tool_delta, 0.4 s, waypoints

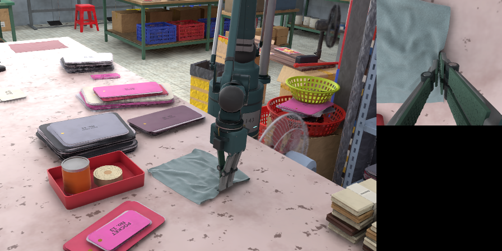R 149 733 1180, 0 100 0, 66 0 -75, 2. Camera 1515, 1 41 91, 100 -3 0

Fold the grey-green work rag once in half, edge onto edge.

R500456452497500500498
